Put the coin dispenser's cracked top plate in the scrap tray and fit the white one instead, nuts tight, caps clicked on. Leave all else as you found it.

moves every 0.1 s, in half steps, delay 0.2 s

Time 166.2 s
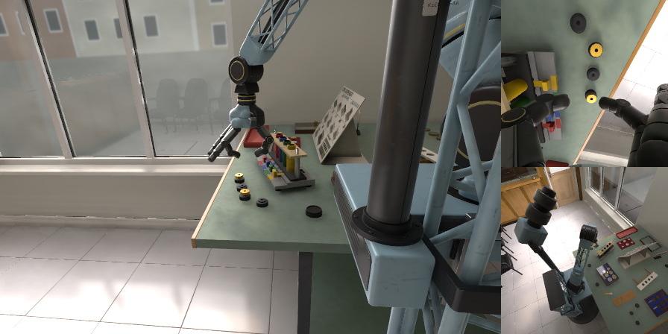C522 R496578479496600500401496483048t500463660i530624658m500535662r470623659e565430421

R570440554
R575448557499498497500
R579460559
R577476558
R564496548
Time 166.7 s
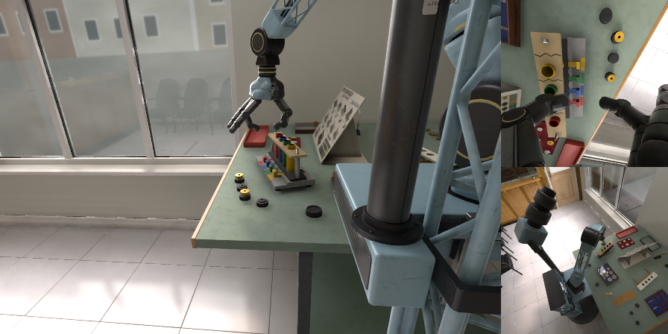C522 R515561494497600499402496482049t500463660i530624657m500535662r470625657e577425419

R549514535
R526526519
R509528508
R502516501
hold
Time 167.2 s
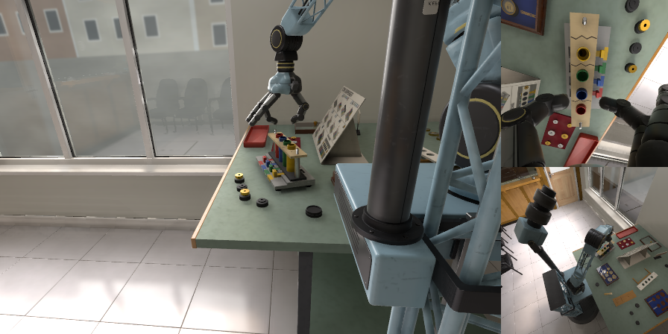C522 R528563504497600499402497483049t500463660i530624657m500535662r470625657e581428424

hold
Rm500501500
Rt500493506i500496504m500507506r500495504
Rt500477515i500485511m500524515r500485511
Rt500457517i500474517m500536516r500474517
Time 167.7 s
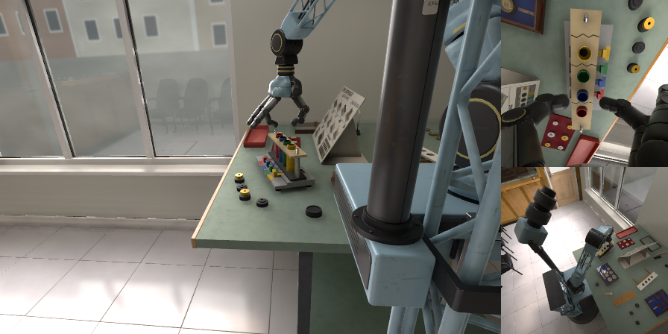C522 R528564504497600499402497483052t500461661i530624658m500537663r470624658e581428424

Rt500456510i500474516m500540510r500472516
Rt500471503i500480510r500480511
Rt500483498i500489505r500490505
Rm500508499
hold
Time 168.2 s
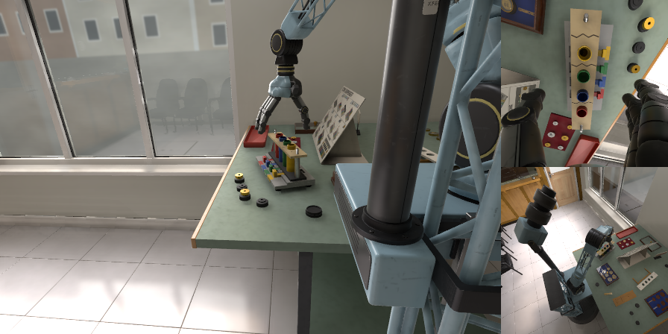C522 R528564504497600499402497483150t500411677i530592677m500585679r470592677e581428424

R500502500t500500499i500497500m500500499r500498500
R500508500t500505499i500494500m500494499r500494500
R500512500t500508499i500492500m500491499r500491500
R500516500t500509500i500491500m500490500r500490500
R500518500t500510500i500490500m500490500r500490500
